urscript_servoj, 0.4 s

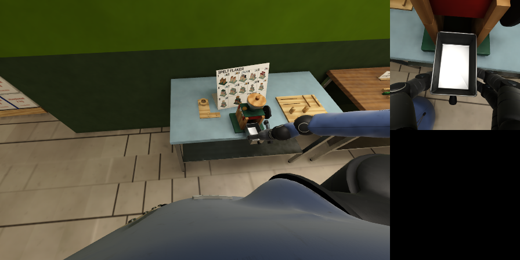R joints 77 85 -126 123 -19 -37 -162, 512 -523 60, 44 -3 -90, -7 -100 0, 83, tips 0 -55 177, 15 51 178, -15 51 178. Torso joints 924. Base. Camera 122 -25 892, 53 -11 -84, -20 -98 -1
servoj([1.3454, 1.4772, -2.1959, 2.1491, -0.3393, -0.6438, -2.8259])
rq_move(115)
set_thumb([0.000, -0.055, 0.177])
set_index([0.015, 0.051, 0.178])
set_middle([-0.015, 0.051, 0.178])
set_torso([0.924])
set_base([0.000, 0.000, 0.0000])

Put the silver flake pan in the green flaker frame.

servoj([1.3436, 1.4653, -2.1885, 2.1375, -0.3352, -0.6424, -2.8232])
rq_move(140)
set_thumb([0.000, -0.026, 0.172])
set_index([0.015, 0.026, 0.174])
set_middle([-0.015, 0.027, 0.175])
set_base([0.000, 0.000, 0.0004])
